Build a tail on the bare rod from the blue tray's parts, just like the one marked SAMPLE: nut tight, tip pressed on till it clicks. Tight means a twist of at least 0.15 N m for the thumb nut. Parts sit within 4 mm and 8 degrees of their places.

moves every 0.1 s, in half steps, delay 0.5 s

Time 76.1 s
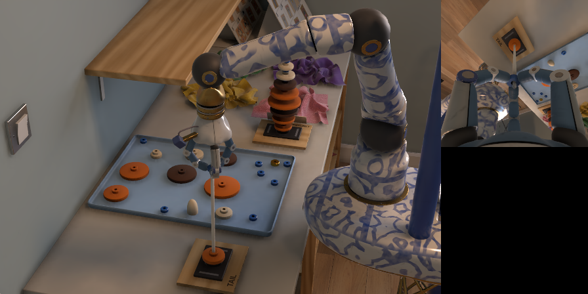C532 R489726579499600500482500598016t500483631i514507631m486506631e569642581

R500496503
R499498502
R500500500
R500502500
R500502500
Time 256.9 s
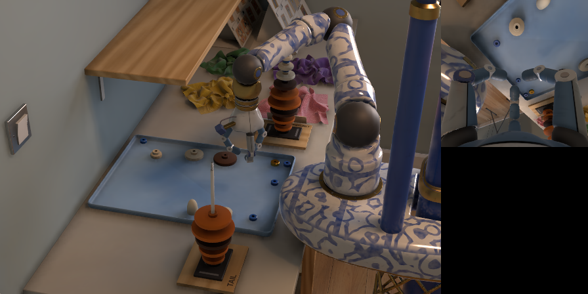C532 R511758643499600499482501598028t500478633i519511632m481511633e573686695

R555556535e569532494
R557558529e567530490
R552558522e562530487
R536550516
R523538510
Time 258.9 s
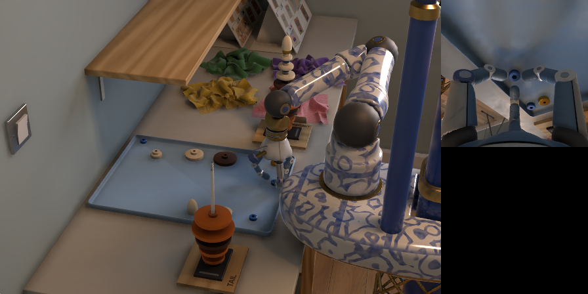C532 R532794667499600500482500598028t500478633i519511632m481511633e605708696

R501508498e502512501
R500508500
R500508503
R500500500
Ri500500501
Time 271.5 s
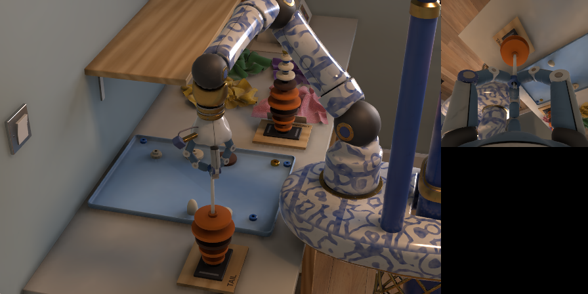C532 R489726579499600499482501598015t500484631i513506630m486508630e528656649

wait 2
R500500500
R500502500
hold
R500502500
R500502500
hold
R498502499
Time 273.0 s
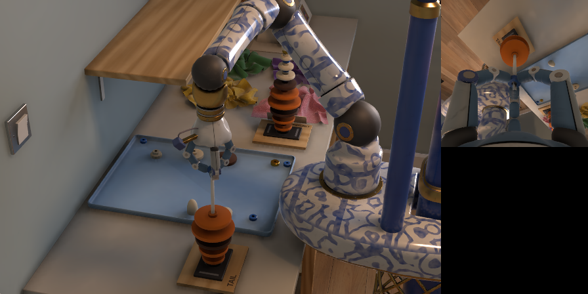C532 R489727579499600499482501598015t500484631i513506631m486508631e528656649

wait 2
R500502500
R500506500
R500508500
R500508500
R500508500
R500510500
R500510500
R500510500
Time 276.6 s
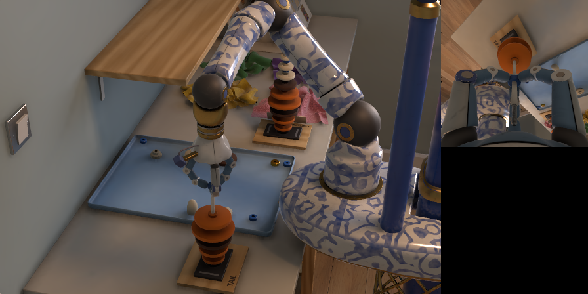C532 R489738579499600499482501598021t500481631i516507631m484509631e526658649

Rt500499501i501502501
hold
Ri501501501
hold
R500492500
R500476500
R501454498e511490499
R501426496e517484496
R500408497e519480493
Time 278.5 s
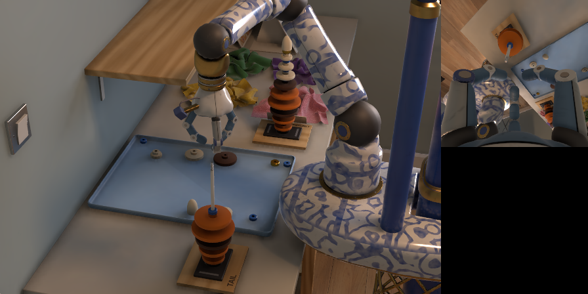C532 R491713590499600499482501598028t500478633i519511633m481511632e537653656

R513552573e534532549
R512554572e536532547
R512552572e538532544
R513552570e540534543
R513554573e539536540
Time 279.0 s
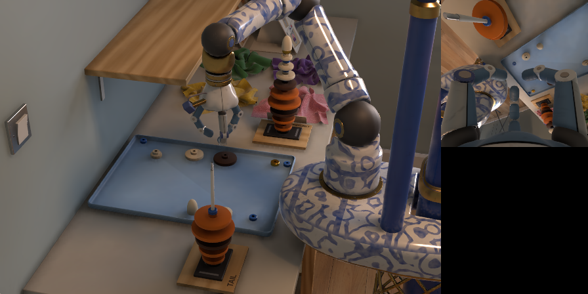C532 R494723609499600499482501598028t500478633i519511633m481511632e545659669

R512556574e542538537
R512554577e546538535
R511552579e547538531
R511552576e543536527
R510554573e541536523
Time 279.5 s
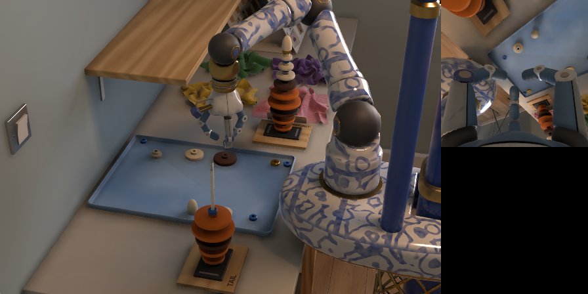C532 R497737628499600499482501598028t500478633i519511633m481511632e555668682

R510554573e540536521
R510554573e537538519
R509554572e534536516
R509554569e533534513
R510550570e533532511
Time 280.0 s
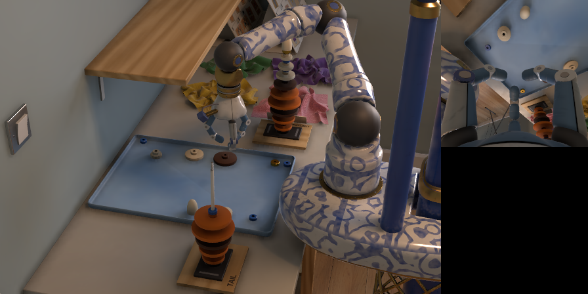C532 R500753650499600499482501598028t500478633i519511633m481511632e569681693

R507548570e529532509
R503550572e520532510
R495552573e511534509
R488550572e501534508
R481550571e491534508
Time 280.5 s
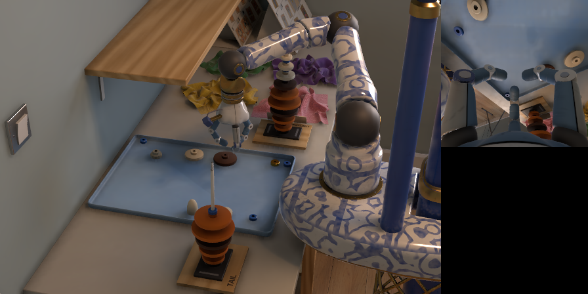C532 R502766667499600499482501598028t500478633i519511633m481511632e576689696

R478548571e486534507
R480546562e485532505
R483538544e488526505
R487526524
R493514508
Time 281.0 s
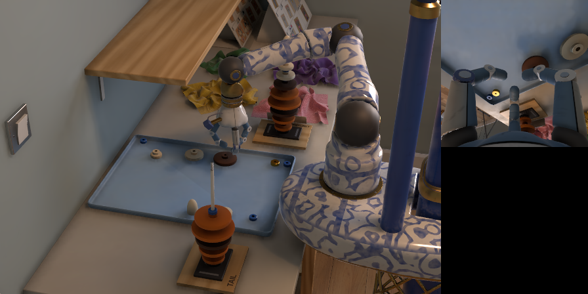C532 R501779686500600498482501598028t500478633i519511633m481511632e581698699

hold
hold
hold
hold
hold
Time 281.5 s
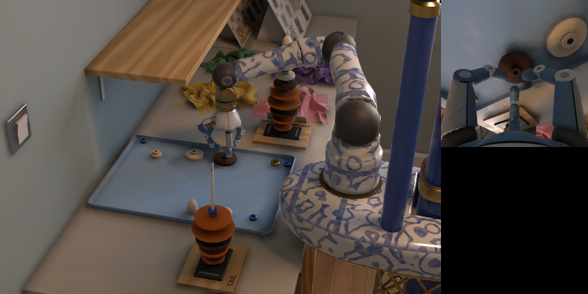C532 R497789698500600499482501598028t500478633i519511633m481511632e577706700

R500502500
R502508501
R500512500
R500512500
R500510500
R502510501
R503508500
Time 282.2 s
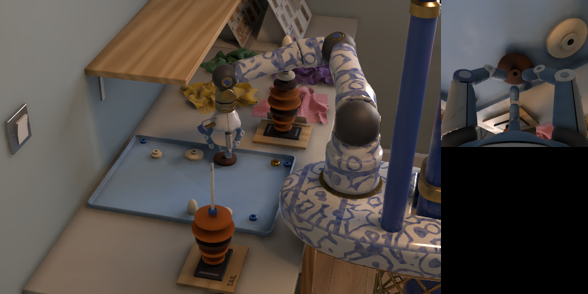C532 R497790698499600499482501598028t500478633i519511633m481511632e577706700

R501508498
R501506498
R500508500
R502508501
R500508500
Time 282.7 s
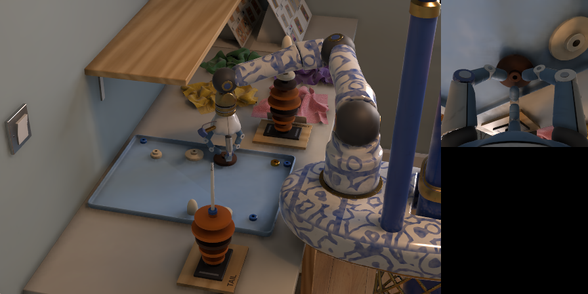C532 R497793698499600499482501598028t500478633i519511633m481511632e577707700

R500508500
R500500500
Rt500499501
hold
hold
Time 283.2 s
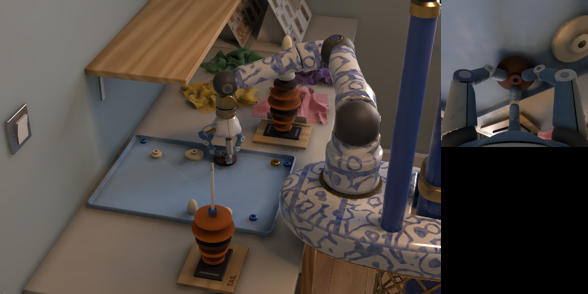C532 R498794698499600499482501598028t500478632i519511632m481511632e576708701

hold
hold
R500498500
R497498500
R496498499
R496498499
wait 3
Rt500505500i496497500m504498500
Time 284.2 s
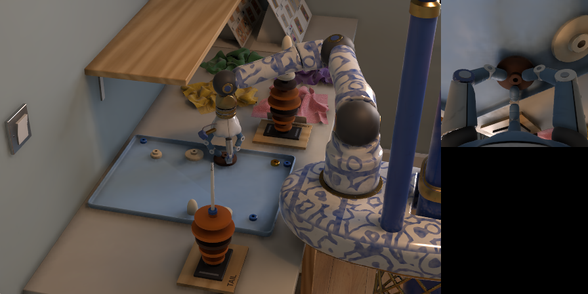C532 R497794698499600499482501598029t500477633i519511633m481511632e576708701

hold
Rt500505500i496497500m504498500
Rt500504500i495498500m504498500
Rt500504500i495498500m504498500
Rt500500499i499500499m501500499
Rt500501498i496498497m504498497
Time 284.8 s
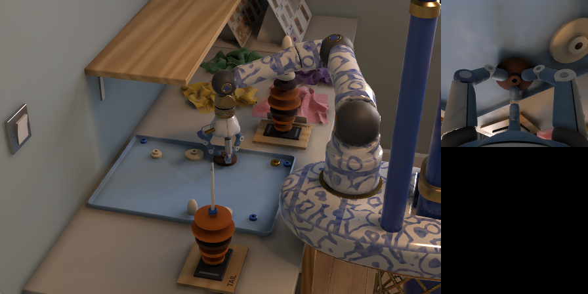C532 R497794698499600499482501598023t500481633i517509633m483510632e576708700

Rt500504496i493496494m507496494
Rt500506496i491495494m509495494
hold
R500502500
hold
hold
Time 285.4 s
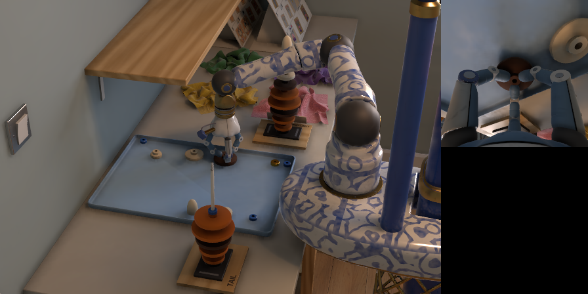C532 R497794698499600499482501598018t500483632i514508633m485509632e576708700

hold
R500502500
hold
hold
R500500500
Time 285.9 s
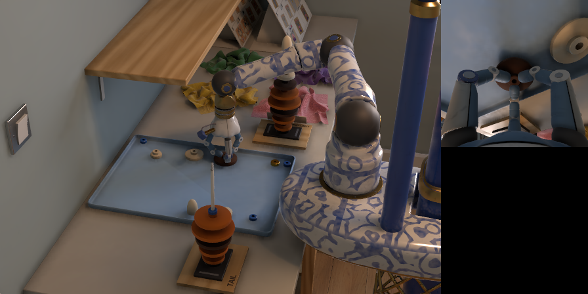C532 R497794698499600499482501598016t500484632i514507632m486508631e576708701

hold
hold
R500494500
R501490498
R504484495
R508478491
R515474486
R520474483
R515484486
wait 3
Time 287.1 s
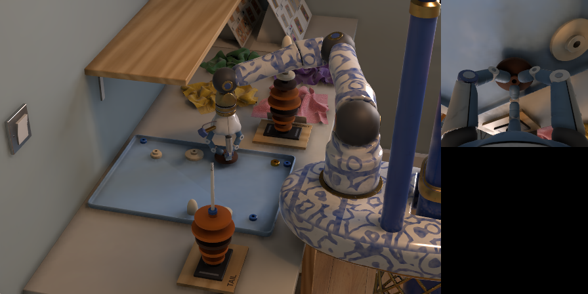C532 R498790697499600499482500598016t500484632i514507632m486508631e578704700

R502490489i491495494m508495495e506500500
R507476474i490495493m509494494e507490498
R511460457500498500500t500506496e510476495
R515448444e511466494
R513444434e508462491
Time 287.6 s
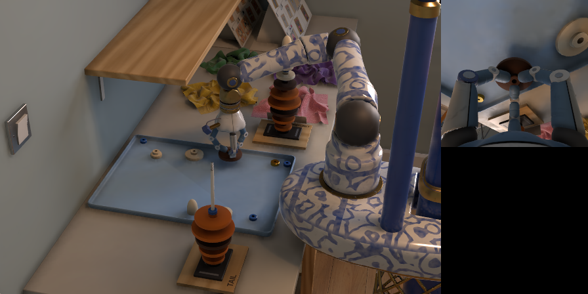C532 R500788694499600499482500598016t500484632i514507632m486508631e579702700

R511444430e501462490
R505444430e492464491
R498444429e482464490
R492444427e474464490
R491444425e471466488
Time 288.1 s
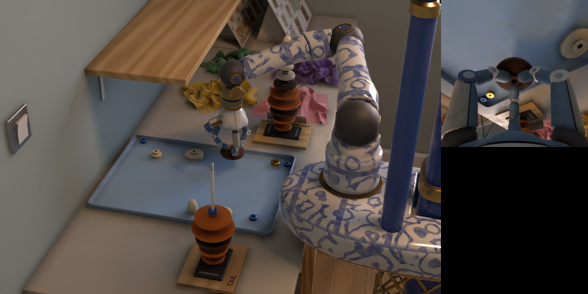C532 R503780686499600500481500598016t500484632i514507632m486508631e581698699

R490444430e467464487
R488444431e465464485
R487442433e464464484
R487442433e463466481
R487440433e464466477
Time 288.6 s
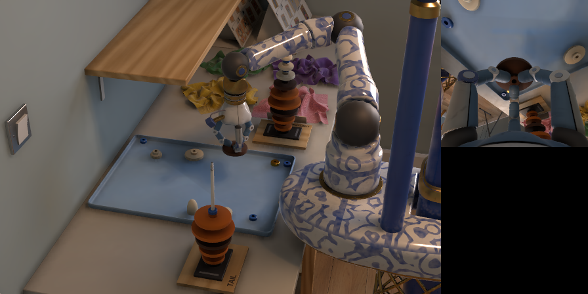C532 R503766668499600500481500598016t500484632i514507632m486508631e579688696

R487438433e463464475
R488440431e463462473
R488444431e460462470
R486446431e460466467
R484448433e459468464
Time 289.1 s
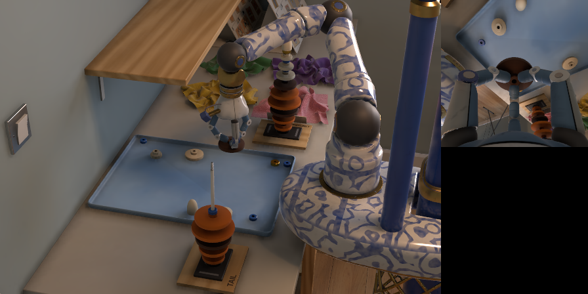C532 R501751650499600500481500598016t500484632i514507632m486508631e570678692

R484446433e459468462
R484442430e460466457
R485440429e463464454
R488440428e466466451
R490446427e467468450
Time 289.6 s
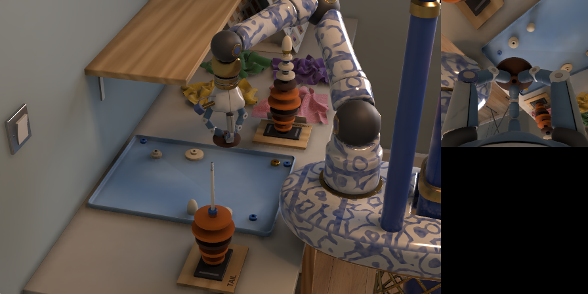C532 R497735632499600500481500598016t500484632i514507632m486508631e559668684

R490452427e467472450
R489462424e465474446
R491472420e465476443
R490478417e465478440
R487482417e465482437
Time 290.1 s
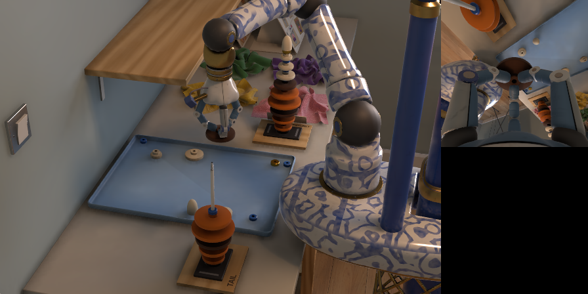C532 R493719612499600500481500598016t500484632i514507632m486508631e547657669

R488496423e467488444
R491510434e470496452
R493522459e478502473
R496528483e488506492
R497520497e495504503
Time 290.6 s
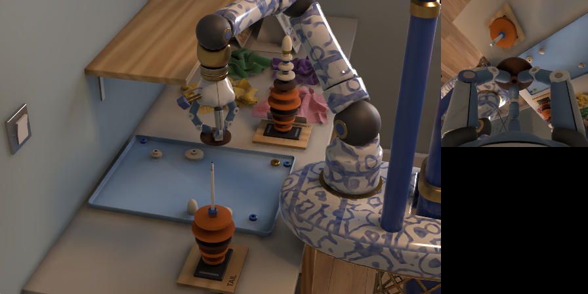C532 R491711593499600500481500598016t500484632i514507632m486508631e540652656

hold
hold
R502500501
hold
R504502501
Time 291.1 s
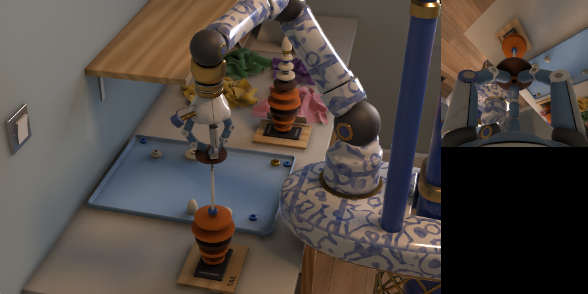C532 R489714579500600500481500598016t500484632i514507632m486508631e533651646

R506506502
R505506504
R503504503
R502502501
hold
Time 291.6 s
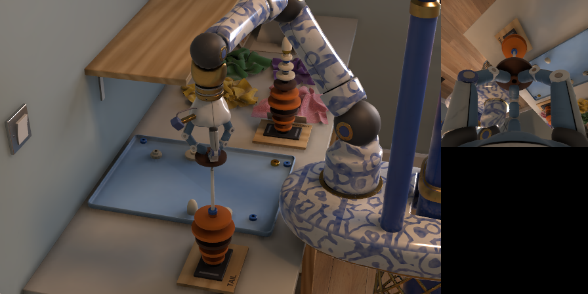C532 R489715579499600499481501598016t500484632i514507632m486508631e533651646

hold
R500500500
R498500499
hold
R498502499
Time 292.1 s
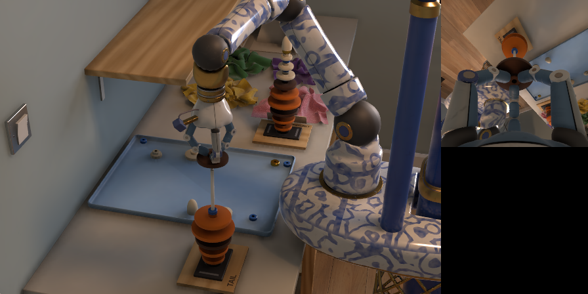C532 R490716580499600499481501598016t500484632i514507632m486508631e533651647

R500504500
R500506500
R502508501
R500510500
R500512500
R500512500
R500510500
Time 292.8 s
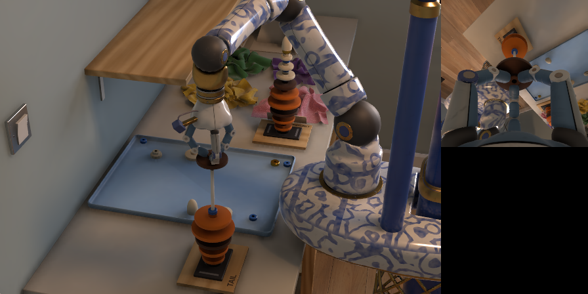C532 R489717579499600499481501598016t500484632i514507632m486508631e533651647

R500510500
R501512498
R500512500
R500512500
R500512500
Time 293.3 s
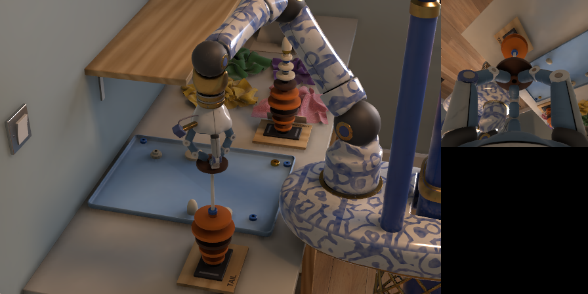C532 R489720579499600499481501598016t500484632i514507632m486508631e533651647

R500512500
R500510500
R500510500
R500512500
R502512501
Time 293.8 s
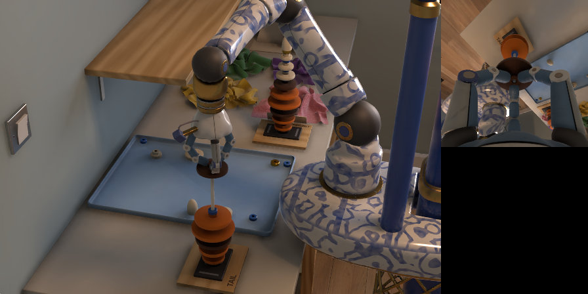C532 R489723579499600499481501598016t500484632i514507632m486508631e532652647

R502512501
R500512500
R500512500
R500510500
R500510500
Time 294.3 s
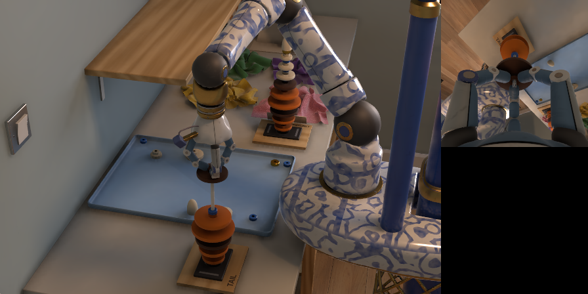C532 R489726579499600499481501598016t500484632i514507632m486508631e532652647

R500512500
R500512500
R500510500
R502510501
R502512501
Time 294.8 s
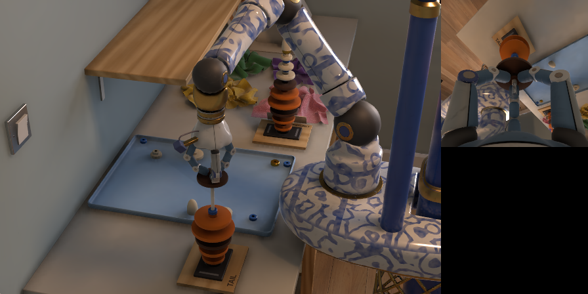C532 R489729579499600499481501598016t500484632i514507632m486507631e531652647

R500512500
R500512500
R500512500
R500512500
R500510500
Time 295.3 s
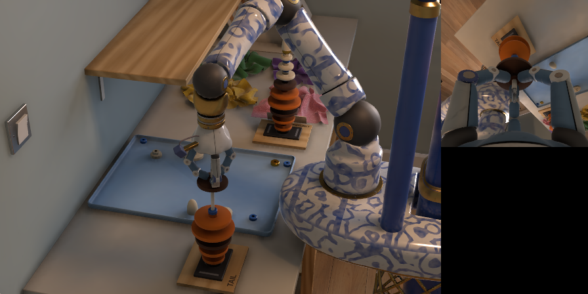C532 R489733579499600499481501598016t500484632i514507632m486507631e530653647

R500510500
R500512500
R500510500
hold
hold
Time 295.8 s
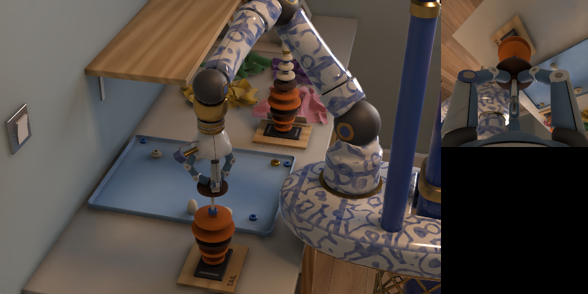C532 R489736579499600499481501598016t500484632i514507632m486507631e529653647

hold
Rt500503498i495498497m505497497
Rt500501500i499500500m501500500
Rt500499500i501500500m499500500
Rt500498500i502501500m498501500
Rt500497500i502501500
Rt500497500i503502500m498501500
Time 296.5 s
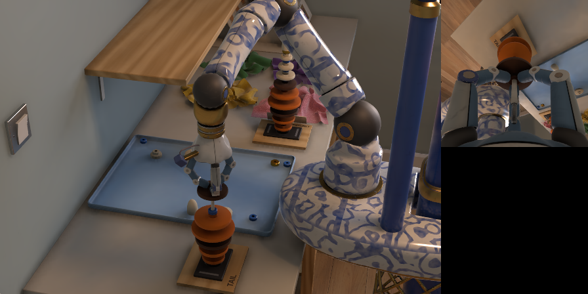C532 R489738579499600499481501598016t500484632i514507632m486507631e529654646

Rt500496500i504503500m497502500
hold
hold
Rm499501501
Rt500500501m499501501
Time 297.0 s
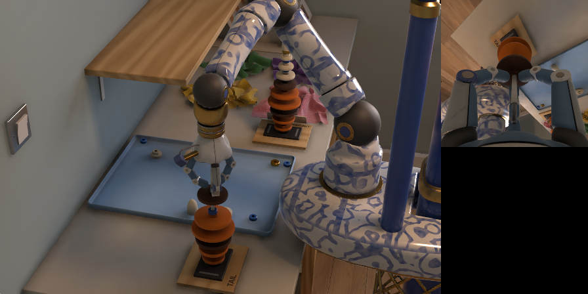C532 R489738579499600499481501598020t500482632i515508632m484508632e529654646

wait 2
R501482498t500495500i505503501m495503500
R501462498t500490501i509506502m491506501
R502438501i508505501e518486500
R503422503e523486501
R503414505e524484500
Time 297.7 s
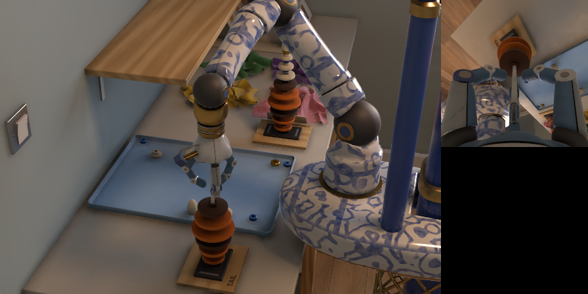C532 R489738579499600499481501598028t500478633i519511632m481511633e529654647

R504418511t500499500i501501500e523486501
R503440530e524492515
R506468551e529498531
R509494572e533506547
R511510581503500500500e535514557
